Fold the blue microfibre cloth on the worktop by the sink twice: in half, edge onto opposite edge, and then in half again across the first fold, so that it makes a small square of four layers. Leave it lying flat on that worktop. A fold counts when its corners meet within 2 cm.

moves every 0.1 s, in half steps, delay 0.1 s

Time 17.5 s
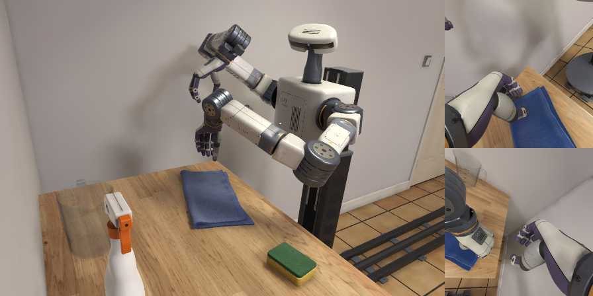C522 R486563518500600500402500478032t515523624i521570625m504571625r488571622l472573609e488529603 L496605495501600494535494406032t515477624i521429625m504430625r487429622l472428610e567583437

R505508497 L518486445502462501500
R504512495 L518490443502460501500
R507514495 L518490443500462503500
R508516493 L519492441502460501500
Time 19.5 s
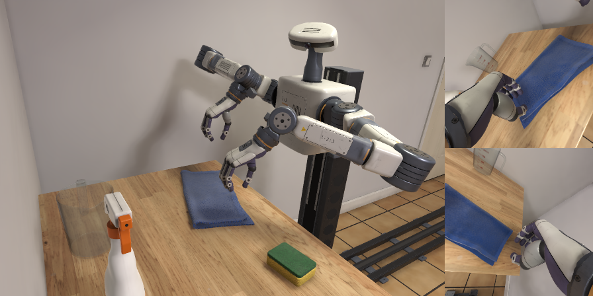C522 R499601507501600500403501476024t515528624i521566625m504568625r488566622l472568609e485542586 L515609445501600500600499509023t515471624i521433625m504433625r488434622l472432610e617579427

R522586479501498498500t500507498i500496499m500497499r500498500l500498500 L514536470501474498500t500493498i500504499m500502499r500502500
R515564484t500502499m500499499 L510528478500480500500t500499500i500501500m500501500
R510546488t500507498i500495499m500498499 L507520485500486500500t500495499i500503500m500502500
R505522494t501510497i500493498m500497499 L503510493t500502501i500499501m500499501
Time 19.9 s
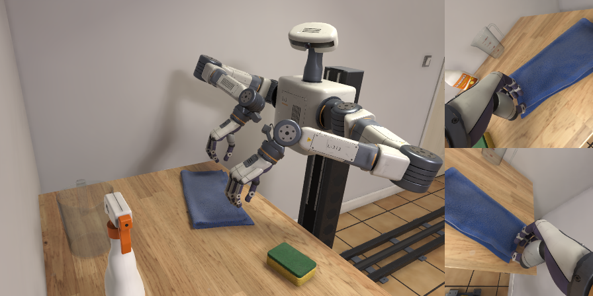C522 R502614503502600501403502475017t515532623i521563625m504566625r488564622l472566609e485549580 L517615441502600500597498522018t515468623i521436625m504435625r488436622l472434610e620580427

Rt501513496i500493498m500496499 Lt500494498i500503499m500501499
R500500500t500495502i500503501m500501501 Lt500501500i500501500m500501500
Rt500497502i500502501m500500501 Lt500494499i500504499m500503500
Rt499489503i500506502 Lt501491498i500506499m500503500
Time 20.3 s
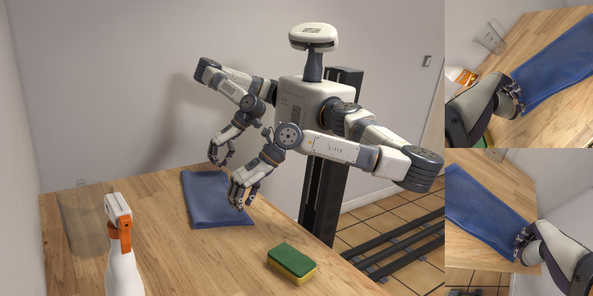C522 R503616503502600501403502475011t516536623i521560624m504564625r488564622l472566609e485550579 L517616440502600501597498524013t515465623i521438625m504436625r488436622l472434610e620580428

R500502500499500502500t499490502i500507501m500503501r500504500l500503500 L498502499497500503500t501492498i500504499m500502499
R498506499497500507500 L497508500498500509500t500502500i500498500m500499500r500499500l501499500
R500518497496500512500t500491500i500507500m500507500r500506500l500506500 L497518500498500512500t499515503i500490502m500493501r500494500l500494500
R500530497497500513500t500495500i500505500 L497530500498500512500t499518503i500488501m500491501
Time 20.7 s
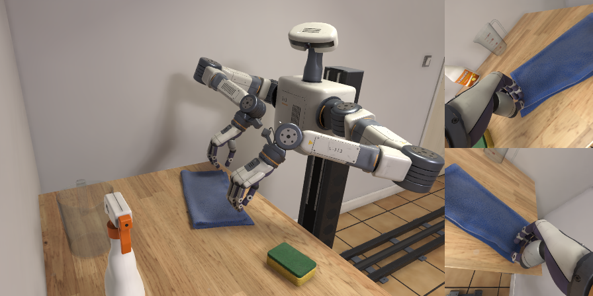C522 R502617503499600499403499476024t515528625i521566625m504566626r488567622l472569609e485550578 L517617440498600500597502524007t516461622i521440624m504437624r488435622l472433610e622580428

R500536497500500510500m500503500 L498536499498500509500r500495500
R498532499 L498532499i500496500m500497500
R500524500 L498524499
R500518500 L500518500
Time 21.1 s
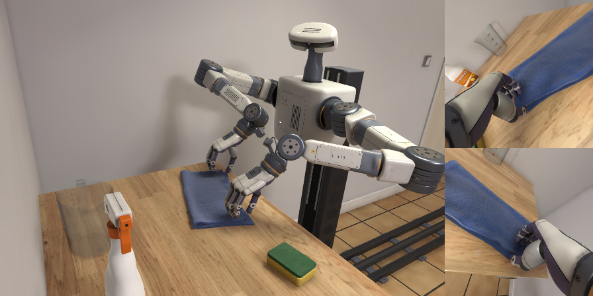C522 R502623502493600499403493476032t515523624i521570625m504570625r488571622l472573609e486552576 L516623440494600499597506524032t515476624i521430625m504429625r487429622l472428610e624581428

R500514500 L500514500
hold
hold
hold
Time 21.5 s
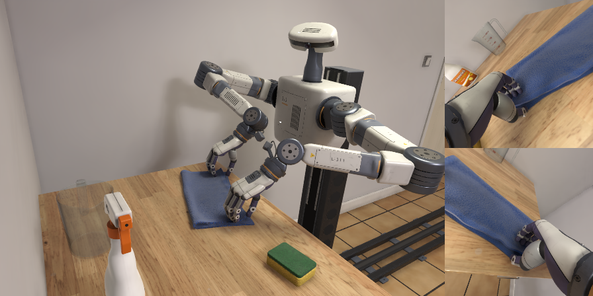C522 R502625502493600498403493476032t515524624i521570625m504570625r488571622l472573609e486553575 L516625440493600499597507524032t515476624i521430625m504430625r487429622l472428610e624581428

L500504500500500500500
R500502500t500503500i500498500m500497500r500498500l500497500 Lt500498500i500502500m500502500r500503500l501503500
R498502499t500506500i500496500m500495500r500495500l500495500 Lt500495500i500505500m500505500r500506500l501505500
R496502499m500495500l500495500 L496502499
R493502499t500505500i500495500m500495500r500495500l500495500 L494502498t500496500i500505500m500505500r500506500l500505499
R491502498t500504500i500496500m500495500r500495500l500494500 L491504498t500496500i500505500m500505500r500506500l500506499
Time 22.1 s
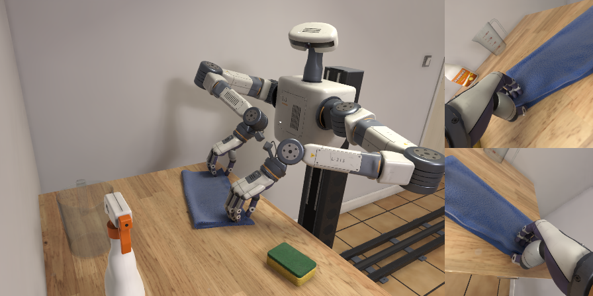C522 R502625502493600498403493476023t515529624i521567625m504566625r488566622l472568609e486553575 L516625440493600498597507524024t515472624i521434625m504434625r487435622l473433610e624581428

R491502498t500504500i500496500m500495500r500495500l501494500 L491504498t500496500i500505500m500504500r500506500
R494502498t500504500i500496500m500495500r500495500l501494500 L491504498t500496500i500505500m500505500r500506500l500504500
R494502498t500504500i500496500m500495500r500495500l500494500 L493502497t500496500i500505500m500504500r500506500l500504500
R491502498t500504500i500496500m500495500r500495500l500495500 L493502497t500496500i500505500m500504500r500506500l500504500
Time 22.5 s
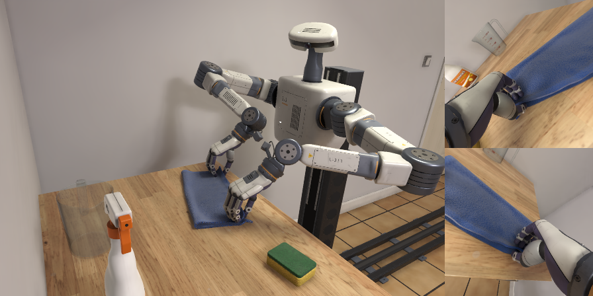C522 R500625502493600498403493476013t515533624i521561625m504560625r488560622l473560609e485553576 L514625440493600498597507524014t515468624i521440625m504440625r487442622l473439609e622582428

R491502498t500505500i500496500m500495500r500495500l500494500 L494504498t500496500i500505500m500504500r500506500l500504500
R491502498t500505500i500496500m500495500r500495500l500494500 L493504499t499495500i500505500m500504501r500506499l500504500
R491504498t500506500i500496500m500495500r500495500l500494500 L491504498t499494500i500506500m500504501r500506499l500504500
R491504498t500507499i500495500m500494499r500495500l500495500 L493504497t500493499i500506499m500505500l500504500
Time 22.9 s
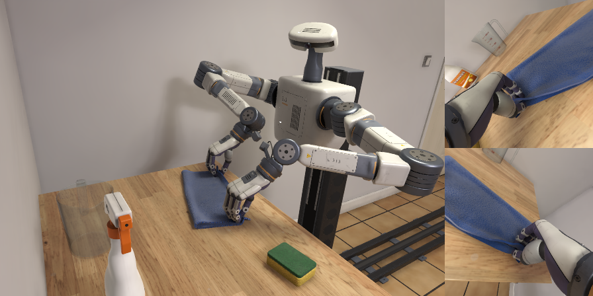C522 R499625502493600498403493475006t515535625i521557625m504555626r488554622l472553610e485553576 L513625439493600498597507524007t515466625i521445626m504444625r487449622l472444609e621582428

Rt500504499i500495500m500494499r500494500 L494504498t500495499i500507499m500506500r500503500l500504500
Ri500494499m500493499 Lt500496499i500507499m500506500l500505500
Ri500493499 Lm500506499l500504500
Rm500499499 Lt500488497m500503498
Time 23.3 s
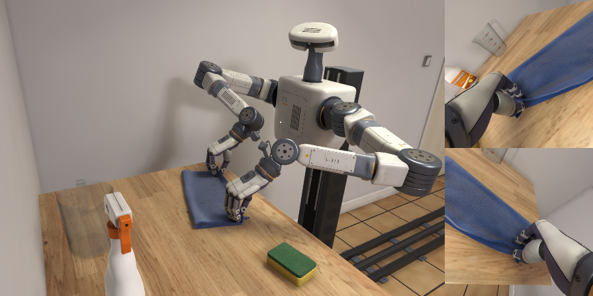C522 R498625501493600498403493476003t516534626i521553626m503551626r488548622l472549610e485553576 L512624439493600498597507524004t515468626i521450626m504449627r487453622l472449609e620582428

Rt499508498i500496499m501497499 Lt501480494i499506497m500504497
Rt500515496i499495498m501495498 Lt502474491i498509496m501505496
Rt501522493i499492496m501493497 Lt502475491m501506497
R497494500t501526491i499491496m501492496 L497496497i499511496
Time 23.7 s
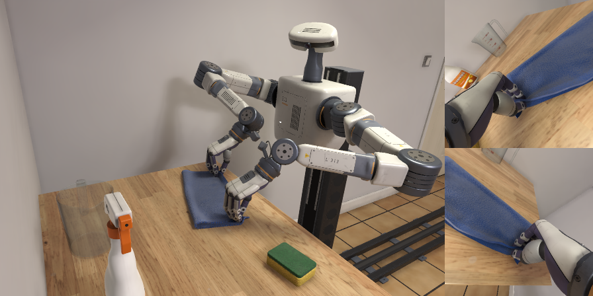C522 R498624501493600498403493476002t516534626i521550625m504550626r488547622l472549610e485553576 L513624439493600498597507524001t515465625i520449626m504449625r487453621l472451609e620582428

R494482498 L493482497
R487460497i499491496 L485460496
R481442495 L481442495t502477492
R475432496 L475430493
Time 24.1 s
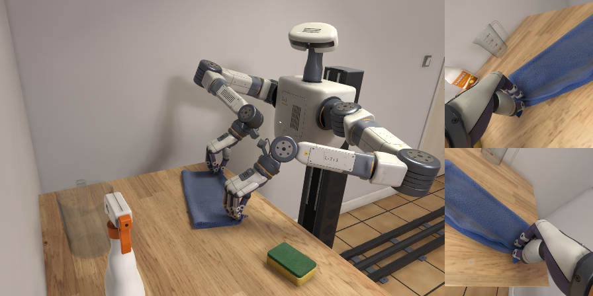C522 R497620501493600499403493476000t516534626i522550625m505550626r488547622l472549610e485550578 L511620438493600499597507524000t515465625i521449626m504449626r487453621l472451609e618582427

R472432493 L472432490e463486496
R473446492 L473446489
R478462492 L478462490
R488480496 L485480493
